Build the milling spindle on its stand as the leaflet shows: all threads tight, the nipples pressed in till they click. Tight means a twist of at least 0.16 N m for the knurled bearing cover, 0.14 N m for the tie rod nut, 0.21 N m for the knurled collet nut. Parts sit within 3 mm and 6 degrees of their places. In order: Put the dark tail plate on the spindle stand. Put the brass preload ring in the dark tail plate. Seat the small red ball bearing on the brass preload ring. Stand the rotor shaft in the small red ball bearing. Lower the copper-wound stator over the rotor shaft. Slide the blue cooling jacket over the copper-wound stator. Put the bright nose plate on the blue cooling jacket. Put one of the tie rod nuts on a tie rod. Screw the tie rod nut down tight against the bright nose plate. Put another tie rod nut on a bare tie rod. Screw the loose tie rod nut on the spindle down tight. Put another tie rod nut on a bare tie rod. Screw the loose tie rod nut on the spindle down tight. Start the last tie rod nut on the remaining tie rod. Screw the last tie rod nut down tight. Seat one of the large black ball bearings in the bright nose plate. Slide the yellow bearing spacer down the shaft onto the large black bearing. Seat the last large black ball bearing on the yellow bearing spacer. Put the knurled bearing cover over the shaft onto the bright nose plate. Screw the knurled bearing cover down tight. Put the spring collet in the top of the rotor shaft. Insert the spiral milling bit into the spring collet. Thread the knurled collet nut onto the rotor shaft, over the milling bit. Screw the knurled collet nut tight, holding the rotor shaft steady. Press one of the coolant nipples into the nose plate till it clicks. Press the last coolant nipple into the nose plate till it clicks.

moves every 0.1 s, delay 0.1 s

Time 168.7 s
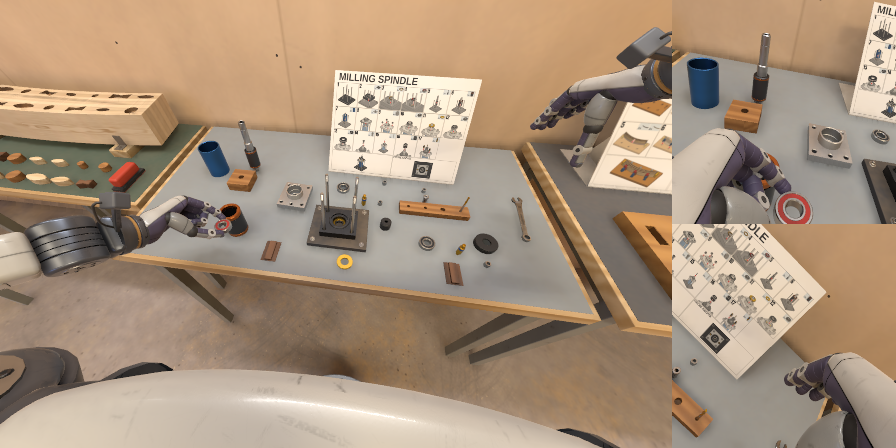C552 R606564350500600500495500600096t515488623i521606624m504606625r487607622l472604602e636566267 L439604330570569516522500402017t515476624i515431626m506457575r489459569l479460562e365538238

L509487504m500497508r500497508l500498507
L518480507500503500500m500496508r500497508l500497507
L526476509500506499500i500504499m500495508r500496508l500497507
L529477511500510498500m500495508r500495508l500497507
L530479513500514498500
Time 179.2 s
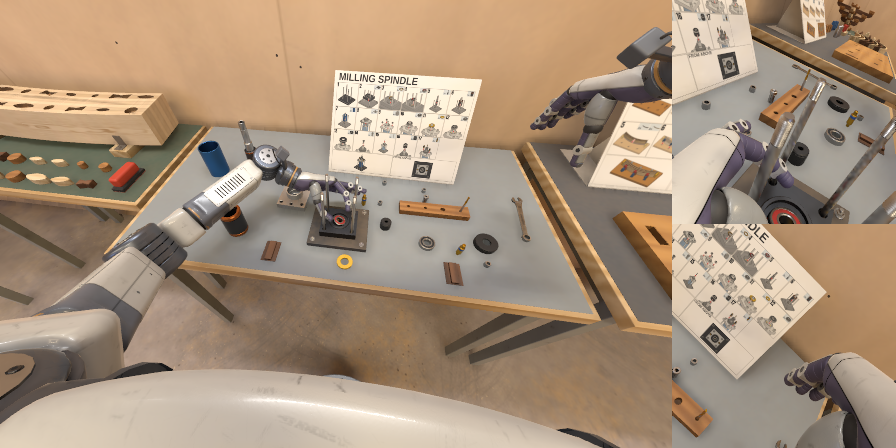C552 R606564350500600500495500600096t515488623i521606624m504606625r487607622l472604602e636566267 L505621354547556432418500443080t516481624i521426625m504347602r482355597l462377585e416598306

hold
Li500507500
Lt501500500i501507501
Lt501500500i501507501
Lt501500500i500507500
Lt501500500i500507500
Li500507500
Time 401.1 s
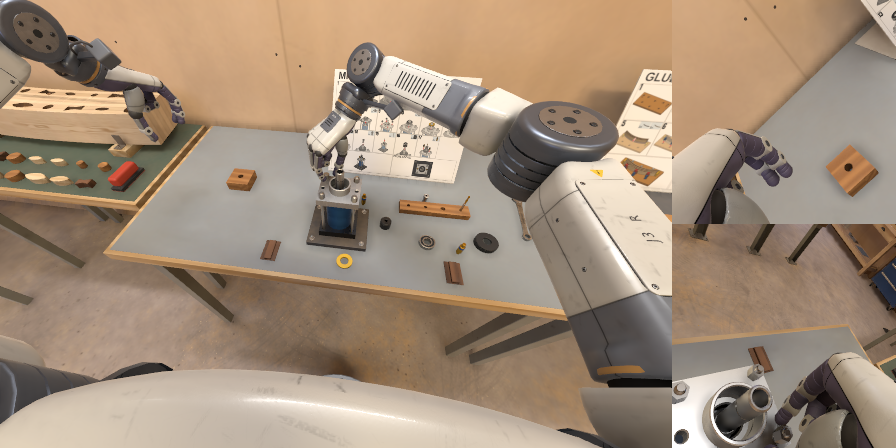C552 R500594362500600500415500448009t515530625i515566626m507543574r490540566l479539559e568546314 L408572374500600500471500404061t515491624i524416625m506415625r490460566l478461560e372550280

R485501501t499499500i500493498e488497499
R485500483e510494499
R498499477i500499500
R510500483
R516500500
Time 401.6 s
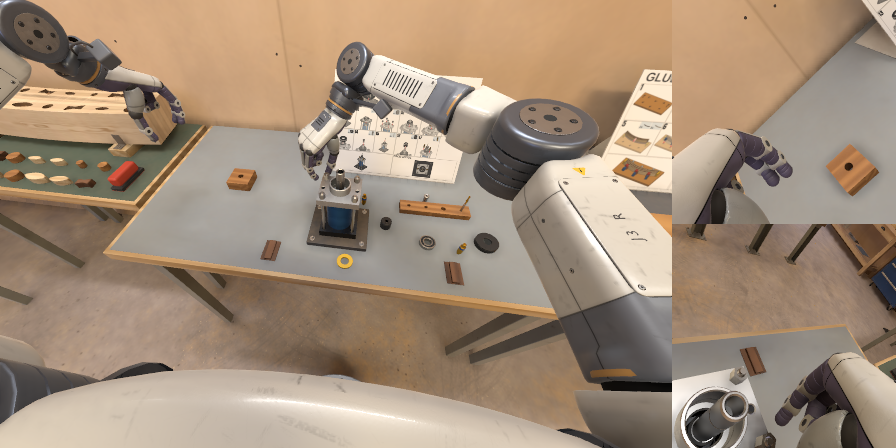C552 R495594360500600500415501448011t511526625i515563625m507543574r490540566l479539559e565545314 L408572374500600500471500404061t515491624i524416625m507415625r490460566l478461560e372550279

R515500516t504506499
R503500522t501502500
R491501518i500497499
R485501501i501493498
R485500483i500497499e511496499
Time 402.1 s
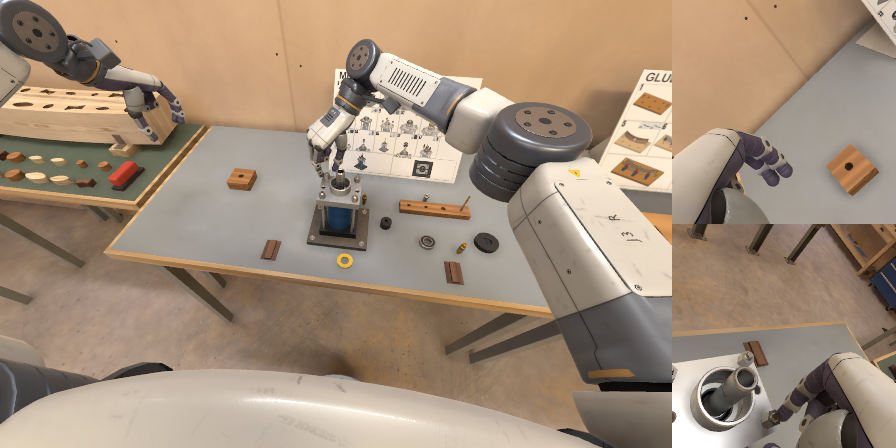C552 R499594366500600500415500448009t515531625i515565626m507543574r490540566l479539559e561547314 L408572374500600500471500404061t515491624i524416625m506415625r490460566l478461560e372550280

R498499478e527494498
R509499483i500500501e527495498
R509500496
R503500510t504505499
R499500512
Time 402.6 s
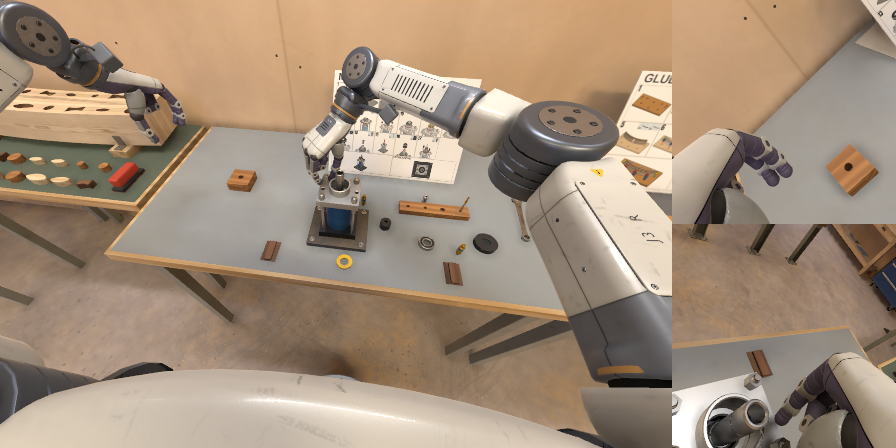C552 R498595359500600500415500448009t514529625i515563626m507543574r490540566l479539559e569546314 L408573374500600500471500404061t515491624i524416625m507415625r490460566l478461560e372550279

R499501506
Rt500499500
hold
hold
hold
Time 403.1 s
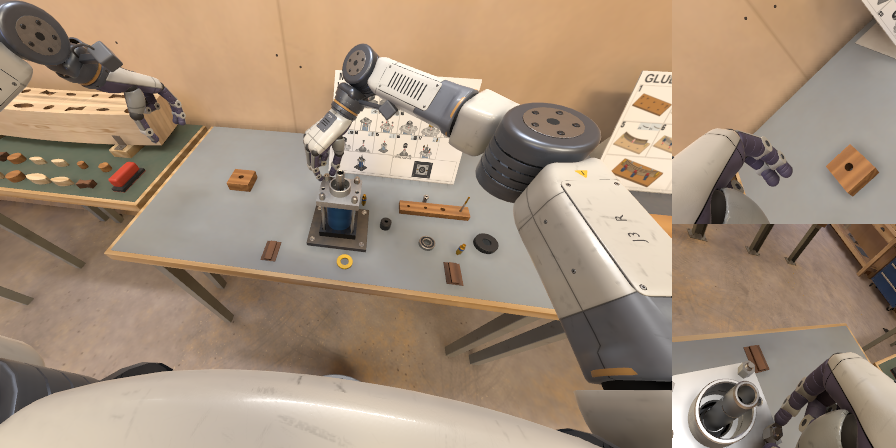C552 R497595362500600500415500448008t515530624i516563626m507543574r490540566l479539559e565546314 L408573374500600500471500404061t515491624i524416625m506415625r490460566l478461560e372550279

R500500501
R500500501
hold
hold
R507500502
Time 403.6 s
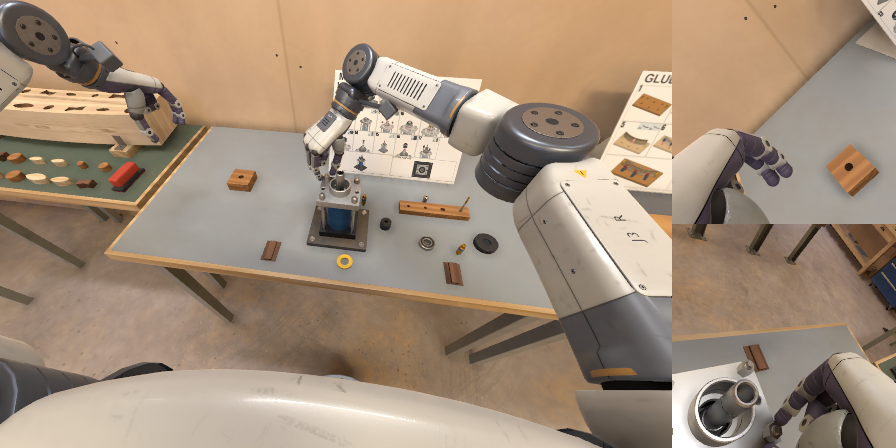C552 R498595362500600500415500448008t515530624i516563626m507543574r490540566l479539559e565546314 L408573374500600500471500404061t515491624i524416625m506415625r490460566l478461560e372550279

R512500506
R504500511i500500499
R493501512i500495498
R485501499i500492498
R484500483
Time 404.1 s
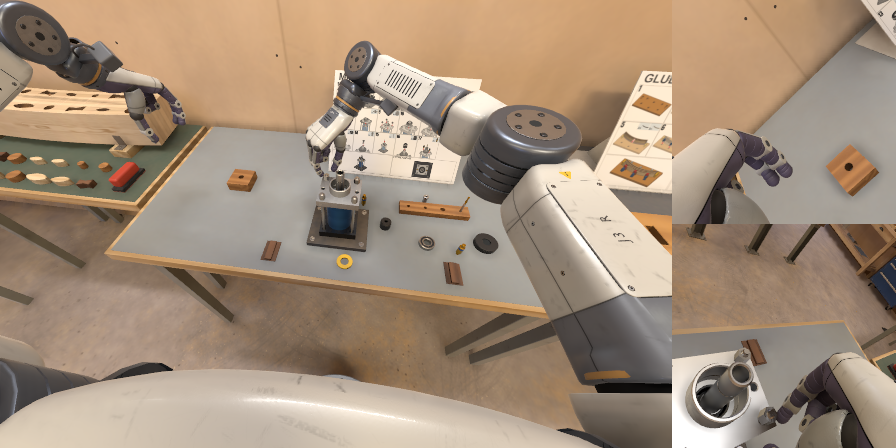C552 R498595366500600500415500448008t515530624i515564625m507543574r490540566l479539559e561547314 L408573374500600500471500404061t515491624i524416625m506415625r490460566l478461560e372550279

R497499477i500499500e527496499
R510499483i500501500e528495498
R516500500t503505499e514499498
R514500517t503506499e493502500
R503500523t501502500
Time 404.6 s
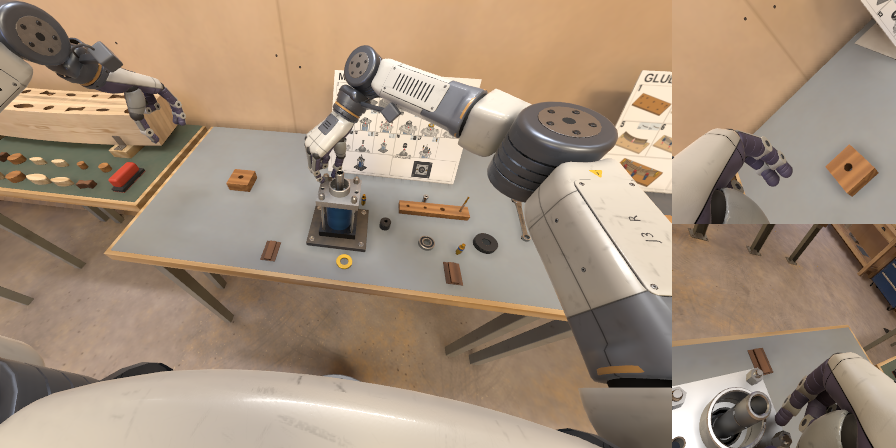C552 R499595361500600500415500448008t515530624i515563625m507543574r490540566l479539559e569546314 L408573374500600500471500404061t515491624i524416625m506415625r490460566l478461560e372550279

R491501518i500497500
R485501501i500493499
R485501482t500499500
R498500477i500499500
R510499483e529495497
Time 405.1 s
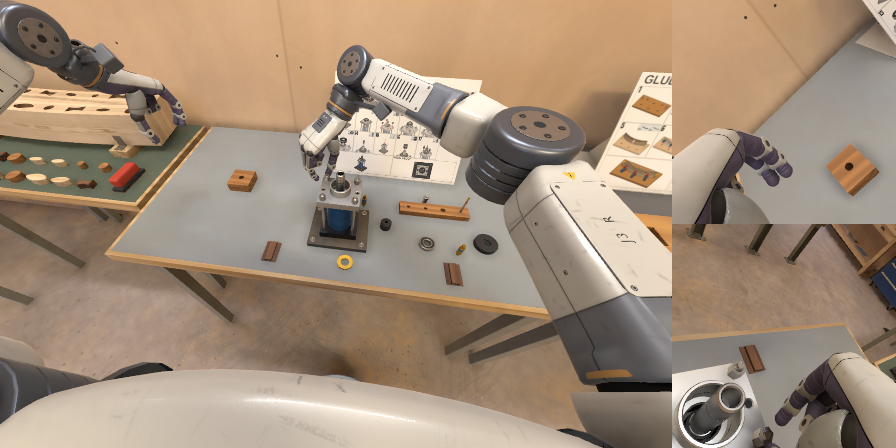C552 R495596361500600500415500448010t513528625i515563625m507543574r490540566l479539559e562548314 L408573374500600500471500404061t515491624i524416625m506415625r490460566l478461560e372550279

R516500500t504504499i500501500
R515499516t504506499
R503499522t501502500
R491501518
R485502501i500492499
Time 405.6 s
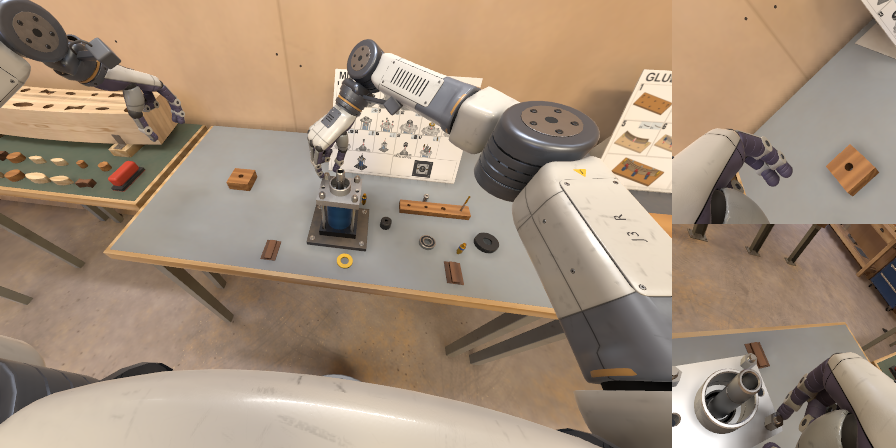C552 R499594365500600500415500448010t516531624i515568626m507543574r490540566l479539559e564546314 L408572374500600500471500404061t515491624i524416625m506415625r490460566l478461560e372550280

R485501483t499500500i500497499
R498499477i500499500e528494499
R510498483
R516500499t504503500
R514501516t505505499
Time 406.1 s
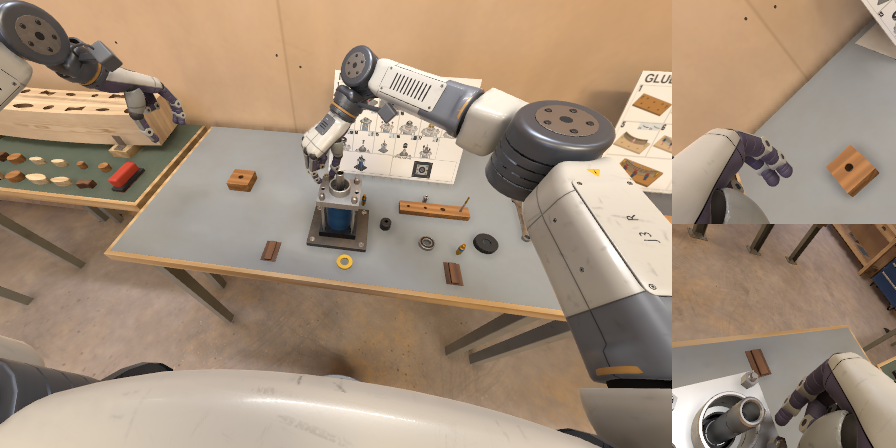C552 R498595359500600500415500448010t513528625i515563625m507543574r490540566l479539559e568546314 L408573374500600500471500404061t515491624i524416625m506415625r490460566l478461560e372550279

R503500523t502502500
R491500518t500501500
R485501501t499499500i500493498
R485500482i500497499
R498499477i500499500e527494499
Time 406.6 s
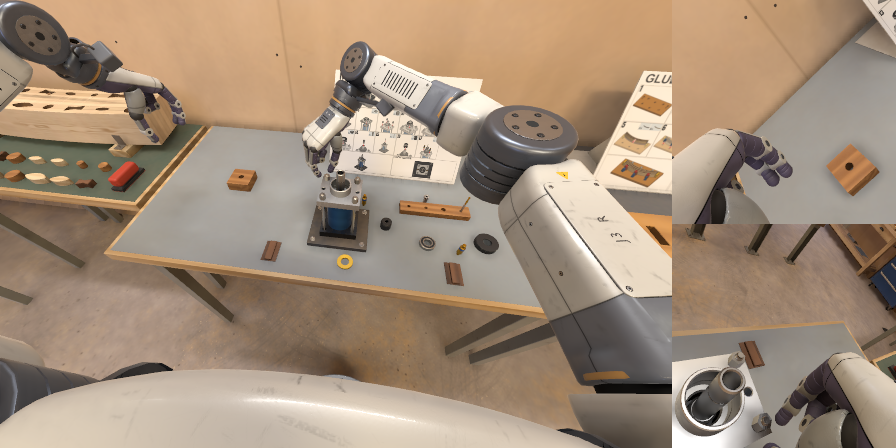C552 R496595364500600499415500448007t515531624i515563625m507543574r490540566l479539559e560547314 L408573374500600500471500404061t515491624i524416625m506415625r490460566l478461560e372550279

R510499483i500501500
R516500500t504504500
R514500516t504506499i500501500
R503500522t502502500
R491501518t500501500i500497500
